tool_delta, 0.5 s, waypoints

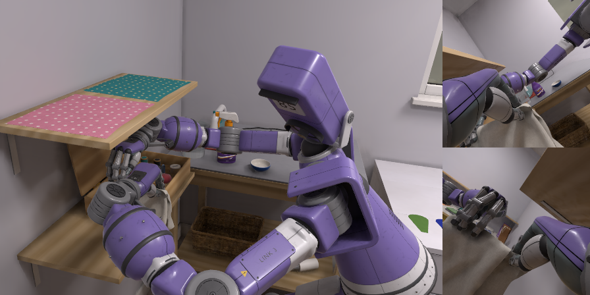R -247 488 870, -18 74 -64, -20 -67 -71, 0, tips 15 41 124, 21 51 126, 7 50 125, -12 47 122. L -137 488 834, 18 74 64, -20 67 -72, 0, tips 15 -38 125, 22 -51 126, 9 -51 126, -13 -48 122. Base. Camera 676, 2 40 92, 100 -6 0

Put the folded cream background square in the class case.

R499500501500500500500t505537480i497476488m498490495r500500500 L499500500500501501500t505459478i497523488m496513493r500501500 B598496491
